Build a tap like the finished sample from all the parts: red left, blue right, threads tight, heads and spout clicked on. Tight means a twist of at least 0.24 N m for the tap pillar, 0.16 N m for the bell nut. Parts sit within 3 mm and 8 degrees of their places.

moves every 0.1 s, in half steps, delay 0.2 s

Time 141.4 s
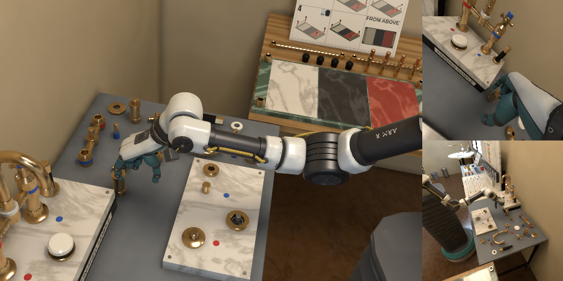C544 R470705430501600499400501505046t515505624i515588625m506544574r490540566l479540559e572664413

R458504538502530502500
R472500528502522500500
R482498516502514500500
hold
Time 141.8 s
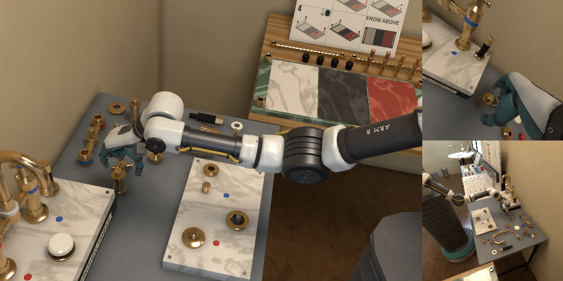C544 R460707439501600499404501529046t515505624i515588625m506544574r490540566l479540559e559657408

R500496500
hold
hold
hold
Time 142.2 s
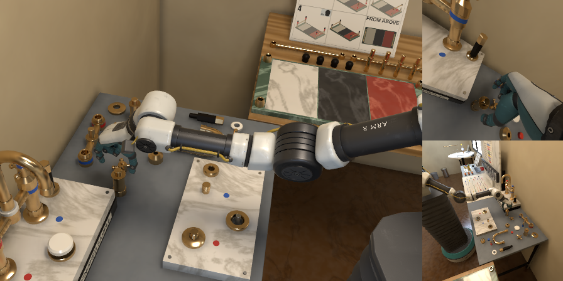C544 R457708442501600500406501535046t515505624i515588625m506544574r490540566l479540559e555654407

hold
hold
hold
R504494498
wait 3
Ri500501500
Rt500496501i502506501m499500512
Rt500490501i505509501m498514535
Rt500485499i506511500m499537547
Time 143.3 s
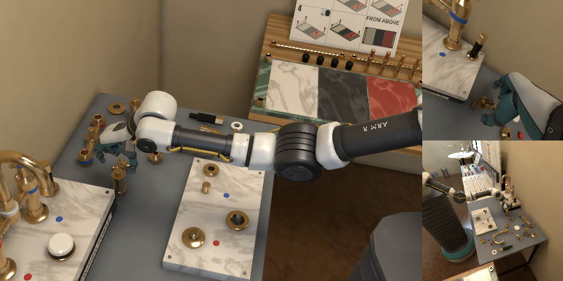C544 R458708442501600500406501535046t515505624i515588625m506544574r490540566l479540559e556654407

Rt500487498i507512498m501558538
Ri504508498m502544517
Rm502527502
Rm500512499
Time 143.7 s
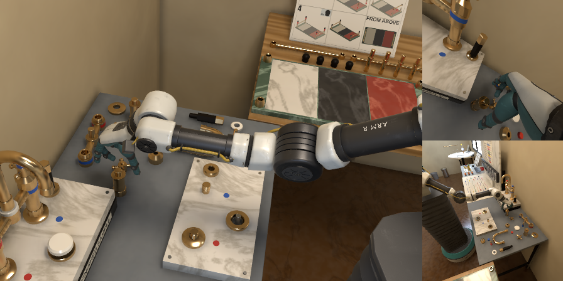C544 R457708442501600500406501535082t515491624i521601626m505576623r490540566l479540559e556654407

hold
R502498498t500511501i500485501m500488500
R502502498m500488500
R502510496t500515501i500487500m500488500
